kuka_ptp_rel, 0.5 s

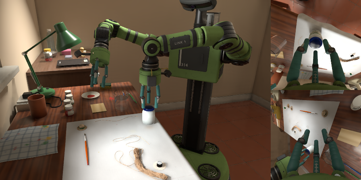R joints 130 58 -125 100 -78 48 42, 595 -259 910, 58 27 -76, 3 -95 -32, 41. L joints 115 -5 -118 59 128 -80 58, 523 -52 836, 0 0 -100, -5 100 0, 45. Torso joints 525. Camera 1219 288 1202, -80 -47 -37, -50 86 0

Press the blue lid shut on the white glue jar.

R: PTP_REL {A1 -0.04, A2 -0.01, A3 -0.01, A4 0.01, A5 -0.04, A6 -0.05, A7 0.03}
L: PTP_REL {A1 -0.89, A2 0.09, A3 -0.37, A4 0.90, A5 -0.68, A6 1.27, A7 0.59}
L: GRIP(55.7)
